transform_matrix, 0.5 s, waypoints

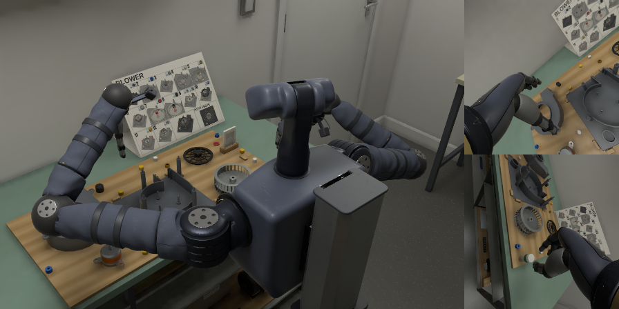R 391 -340 155, 20 -16 -97, 62 78 0, 15, tips 15 26 124, 15 68 125, 6 44 74, -10 40 66, -21 39 59. L 548 198 296, 0 0 -100, -100 0 0, 96, tips 15 12 123, 21 -106 124, 4 -106 125, -13 -107 122, -28 -104 102. Base. Camera -538 649 1050, 64 -52 -57, -62 -79 2
right matrix: -0.757 0.620 0.204 0.391 0.600 0.784 -0.156 -0.340 -0.257 0.005 -0.966 0.155; gripper: 0.015; thumb: 0.015 0.026 0.124; index: 0.015 0.068 0.125; middle: 0.006 0.044 0.074; ring: -0.010 0.040 0.066; little: -0.021 0.039 0.059
left matrix: -0.001 -1.000 0.000 0.548 -1.000 0.001 -0.001 0.198 0.001 0.000 -1.000 0.296; gripper: 0.096; thumb: 0.015 0.012 0.123; index: 0.021 -0.106 0.124; middle: 0.004 -0.106 0.125; ring: -0.013 -0.107 0.122; little: -0.028 -0.104 0.102
base: 0.000 0.000 0.000

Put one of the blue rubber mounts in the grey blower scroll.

right matrix: -0.876 0.360 0.321 0.416 0.340 0.933 -0.120 -0.297 -0.343 0.004 -0.939 0.062; gripper: 0.016; little: -0.021 0.040 0.059
left matrix: 0.000 -1.000 0.000 0.548 -1.000 0.000 0.000 0.197 0.000 0.000 -1.000 0.295
